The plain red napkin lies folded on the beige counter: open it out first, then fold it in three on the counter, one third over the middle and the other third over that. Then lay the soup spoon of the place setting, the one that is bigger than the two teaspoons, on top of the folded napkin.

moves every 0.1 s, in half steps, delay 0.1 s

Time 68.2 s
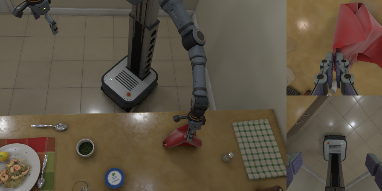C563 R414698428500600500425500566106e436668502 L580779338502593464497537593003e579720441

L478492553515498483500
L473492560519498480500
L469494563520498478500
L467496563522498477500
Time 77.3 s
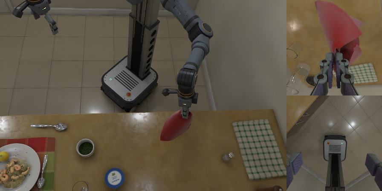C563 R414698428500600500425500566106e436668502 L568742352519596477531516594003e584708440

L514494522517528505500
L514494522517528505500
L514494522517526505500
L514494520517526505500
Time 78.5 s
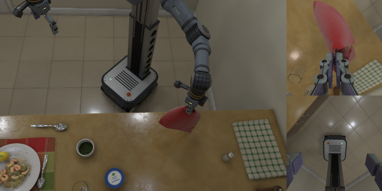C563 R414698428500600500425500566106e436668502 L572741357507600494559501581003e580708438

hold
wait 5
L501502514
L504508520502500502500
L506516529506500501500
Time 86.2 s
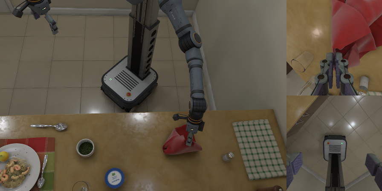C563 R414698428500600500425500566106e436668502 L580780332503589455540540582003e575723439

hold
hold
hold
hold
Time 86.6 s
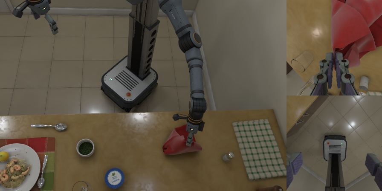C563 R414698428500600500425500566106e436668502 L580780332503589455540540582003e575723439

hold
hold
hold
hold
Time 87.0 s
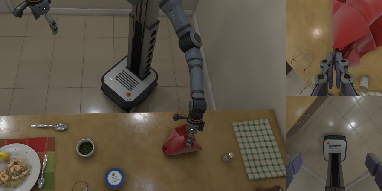C563 R414698428500600500425500566106e436668502 L580780332503589455540540582003e575723439

hold
hold
hold
hold
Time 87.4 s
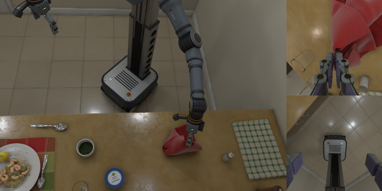C563 R414698428500600500425500566106e436668502 L580780332503589455540540582003e575723439

hold
hold
hold
hold
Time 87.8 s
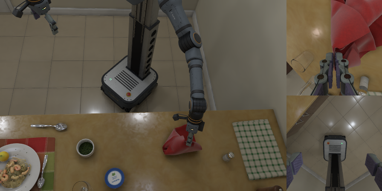C563 R414698428500600500425500566106e436668502 L580780332503589455540540582003e575723439

hold
hold
hold
hold
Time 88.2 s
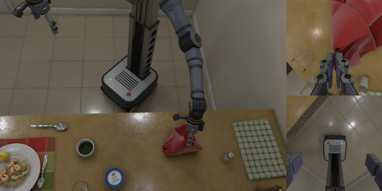C563 R414698428500600500425500566106e436668502 L580780332503589455540540582004e575723439

hold
hold
hold
hold
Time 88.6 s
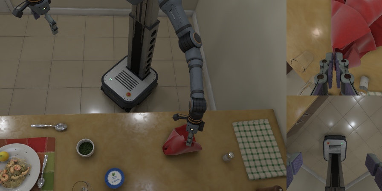C563 R414698428500600500425500566106e436668502 L580780332503589455540540582003e575723439

hold
hold
hold
hold
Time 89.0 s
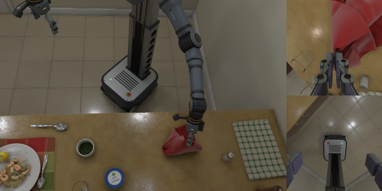C563 R414698428500600500425500566106e436668502 L580780332503589455540540582003e575723439

hold
hold
hold
hold
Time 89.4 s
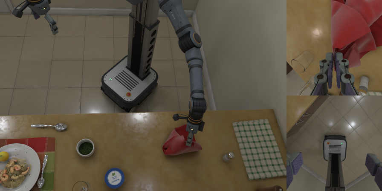C563 R414698428500600500425500566106e436668502 L580780332503589455540540582003e575723439

hold
hold
hold
hold
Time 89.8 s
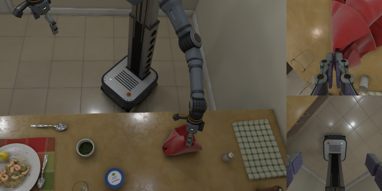C563 R414698428500600500425500566106e436668502 L580780332503589455540540582003e575723439

hold
hold
hold
hold
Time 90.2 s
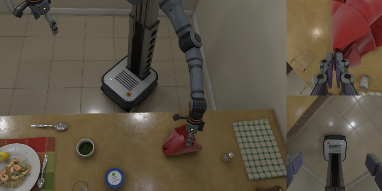C563 R414698428500600500425500566106e436668502 L580780332503589455540540582004e575723439

hold
hold
hold
hold
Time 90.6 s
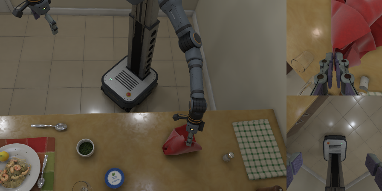C563 R414698428500600500425500566106e436668502 L580780332503589455540540582004e575723439

hold
hold
hold
hold
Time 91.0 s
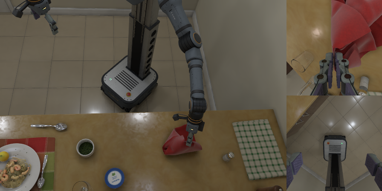C563 R414698428500600500425500566106e436668502 L580780332503589455540540582003e575723439

hold
hold
hold
hold
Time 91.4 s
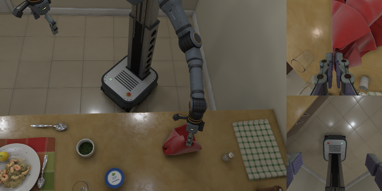C563 R414698428500600500425500566106e436668502 L580780332503589455540540582003e575723439

hold
hold
hold
hold
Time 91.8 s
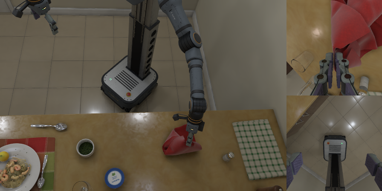C563 R414698428500600500425500566106e436668502 L580780332503589455540540582003e575723439

hold
hold
hold
hold
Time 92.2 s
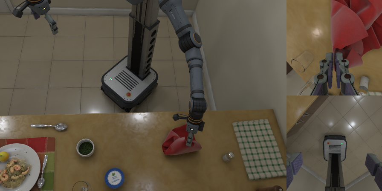C563 R414698428500600500425500566106e436668502 L580780332503589455540540582003e575723439

hold
hold
hold
hold
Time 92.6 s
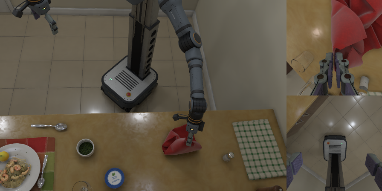C563 R414698428500600500425500566106e436668502 L580780332503589455540540582003e575723439

hold
hold
hold
hold
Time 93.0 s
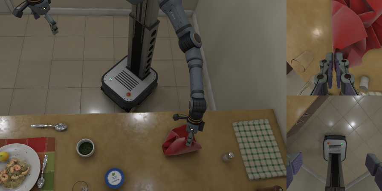C563 R414698428500600500425500566106e436668502 L580780332503589455540540582003e575723439

hold
hold
hold
hold
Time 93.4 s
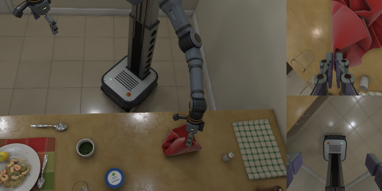C563 R414698428500600500425500566106e436668502 L580780332503589455540540582003e575723439

hold
hold
hold
hold
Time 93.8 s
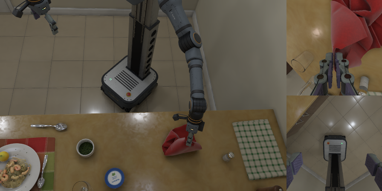C563 R414698428500600500425500566106e436668502 L580780332503589455540540582003e575723439

hold
hold
hold
hold
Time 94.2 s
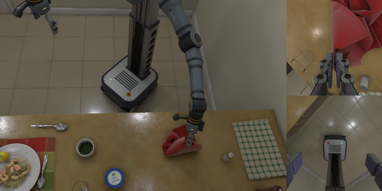C563 R414698428500600500425500566106e436668502 L580780332503589455540540582003e575723439

hold
hold
hold
hold
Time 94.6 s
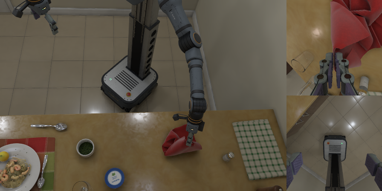C563 R414698428500600500425500566106e436668502 L580780332503589455540540582003e575723439

hold
hold
hold
hold
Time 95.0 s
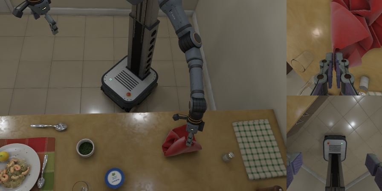C563 R414698428500600500425500566106e436668502 L580780332503589455540540582003e575723439

hold
hold
hold
hold
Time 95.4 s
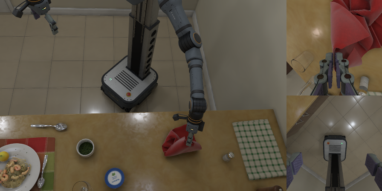C563 R414698428500600500425500566106e436668502 L580780332503589455540540582003e575723439

hold
hold
hold
hold
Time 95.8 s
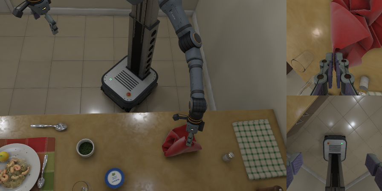C563 R414698428500600500425500566106e436668502 L580780332503589455540540582003e575723439

hold
hold
hold
hold
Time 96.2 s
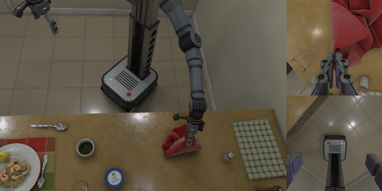C563 R414698428500600500425500566106e436668502 L580780332503589455540540582003e575723439

hold
hold
hold
hold
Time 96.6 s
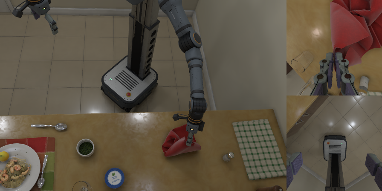C563 R414698428500600500425500566106e436668502 L580780332503589455540540582003e575723439

hold
hold
hold
hold
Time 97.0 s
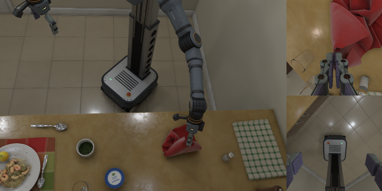C563 R414698428500600500425500566106e436668502 L580780332503589455540540582003e575723439

hold
hold
hold
hold
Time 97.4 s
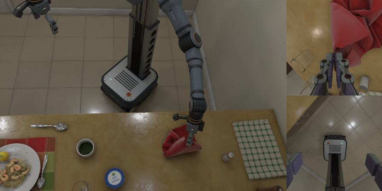C563 R414698428500600500425500566106e436668502 L580780332503589455540540582003e575723439

hold
hold
hold
hold
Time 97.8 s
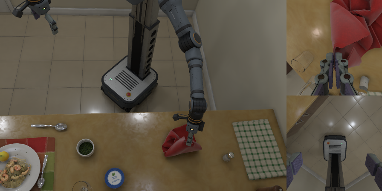C563 R414698428500600500425500566106e436668502 L580780332503589455540540582003e575723439

hold
hold
hold
hold
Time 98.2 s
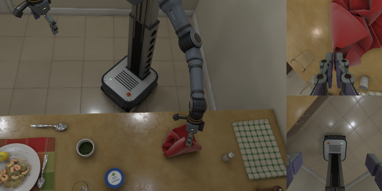C563 R414698428500600500425500566106e436668502 L580780332503589455540540582003e575723439

hold
hold
hold
hold
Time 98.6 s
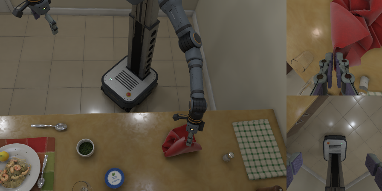C563 R414698428500600500425500566106e436668502 L580780332503589455540540582003e575723439

hold
hold
hold
hold
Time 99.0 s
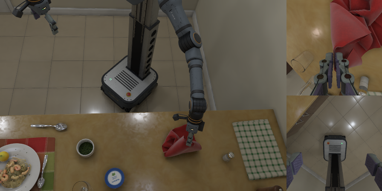C563 R414698428500600500425500566106e436668502 L580780332503589455540540582003e575723439

hold
hold
hold
hold
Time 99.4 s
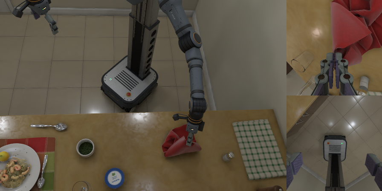C563 R414698428500600500425500566106e436668502 L580780332503589455540540582003e575723439

hold
hold
hold
hold
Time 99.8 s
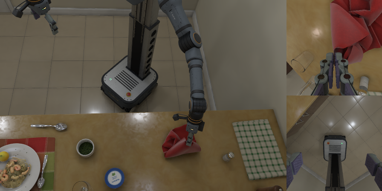C563 R414698428500600500425500566106e436668502 L580780332503589455540540582002e575723439

hold
hold
hold
hold
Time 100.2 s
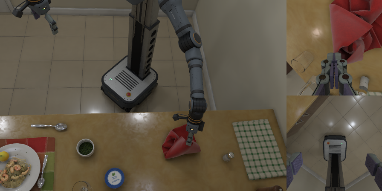C563 R414698428500600500425500566106e436668502 L580780332503589455540540582000e575723439

hold
hold
hold
hold
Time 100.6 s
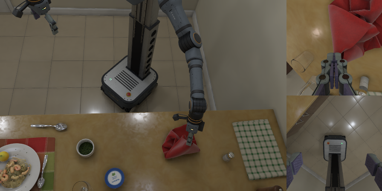C563 R414698428500600500425500566106e436668502 L580780332503589455540540582000e575723439

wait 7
L500486508
L498474513502498500500
L499456516
L498440521504496499500
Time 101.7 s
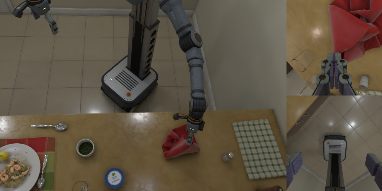C563 R414698428500600500425500566106e436668502 L580779332503589455540540583000e575722440

L496426523506494499500
L493416526508492498500
L489412527508492498500
L487410527508492498500
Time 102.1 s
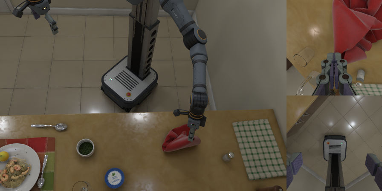C563 R414698428500600500425500566106e436668502 L579769334505591458537537585000e580718441

L487412527508492498500
L487414527506490499500
L485418527504484501500
L483418526501476506500
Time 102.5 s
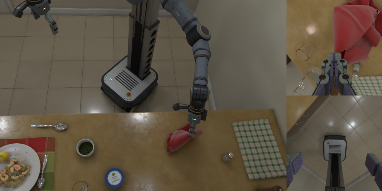C563 R414698428500600500425500566106e436668502 L577756337508592461534534588000e582712440

L479420527500468510500
L478418525497462515500
L476420525495458517500
L476420523495456517500
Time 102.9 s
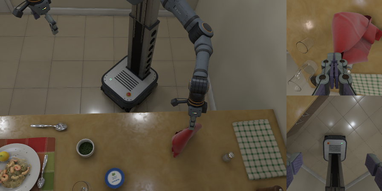C563 R414698428500600500425500566106e436668502 L574744340509592462517536592000e584708440

L474424523495456517500
L474426523495454517500
L472434524493454518500
L470440524493454518500
